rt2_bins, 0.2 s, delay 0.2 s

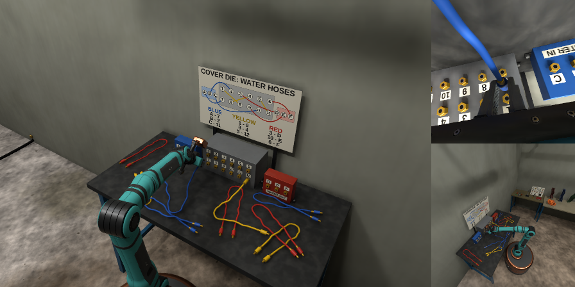R 656 -93 106, 68 -25 -69, 34 94 0, 17. Base. Camera -718 -495 1220, 80 19 -57, 22 -97 0

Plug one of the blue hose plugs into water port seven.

0 130 127 120 128 128 128 255 128 128 128
